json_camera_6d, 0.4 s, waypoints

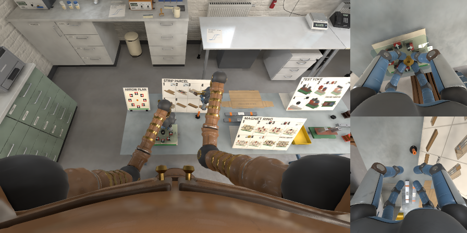R 237 -79 1014, 0 45 89, 71 -63 32, 46, tips 0 -32 179, 32 0 179, 0 33 179, -32 0 179. L -61 68 1071, 0 45 89, 87 -43 22, 25, tips 0 22 178, 22 0 178, 0 -23 178, -23 0 178. Base. Head 0 63. Camera 1106, 0 -45 -89
{"right": {"position": [0.237, -0.079, 1.014], "rotation": [-0.708, -0.632, 0.316, 0.706, -0.630, 0.322], "gripper": 0.046, "thumb": [0.000, -0.032, 0.179], "index": [0.032, 0.000, 0.179], "middle": [0.000, 0.033, 0.179], "ring": [-0.032, 0.000, 0.179]}, "left": {"position": [-0.061, 0.068, 1.071], "rotation": [-0.485, -0.781, 0.393, 0.874, -0.433, 0.219], "gripper": 0.025, "thumb": [0.000, 0.022, 0.178], "index": [0.022, 0.000, 0.178], "middle": [0.000, -0.023, 0.178], "ring": [-0.023, 0.000, 0.178]}, "base": [0.000, 0.000, 0.000], "head": [-0.001, 1.100]}

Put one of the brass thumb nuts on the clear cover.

{"right": {"position": [0.237, -0.079, 1.014], "rotation": [-0.708, -0.632, 0.316, 0.706, -0.631, 0.322], "gripper": 0.046, "thumb": [0.000, -0.032, 0.178], "index": [0.032, 0.000, 0.179], "middle": [0.000, 0.032, 0.178], "ring": [-0.032, 0.000, 0.179]}, "left": {"position": [-0.017, 0.090, 1.070], "rotation": [-0.674, -0.658, 0.337, 0.739, -0.603, 0.301], "gripper": 0.010, "thumb": [0.000, 0.014, 0.175], "index": [0.011, 0.000, 0.173], "middle": [0.000, -0.012, 0.172], "ring": [-0.011, 0.000, 0.173]}, "base": [0.000, 0.000, -0.001], "head": [-0.002, 1.100]}
